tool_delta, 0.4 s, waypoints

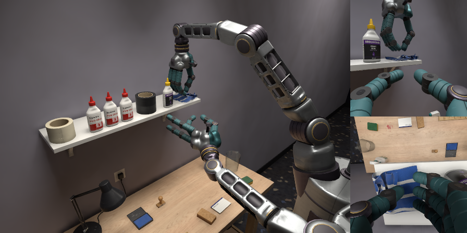R 47 458 1396, 4 100 3, -78 4 -63, 19, tips 0 -25 232, 37 22 235, 0 22 235, -37 23 234. L 125 550 1158, -12 -26 96, 99 0 13, 23, tips 0 27 232, 37 -164 207, 0 -24 234, -37 -164 207. Camera 2103, 0 42 91, 100 1 0

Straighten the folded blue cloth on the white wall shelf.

R499503540504500500501t500500500i500500500m500499500r500500500 L499500501500500500501t500500500i500500501m500500500r500500500
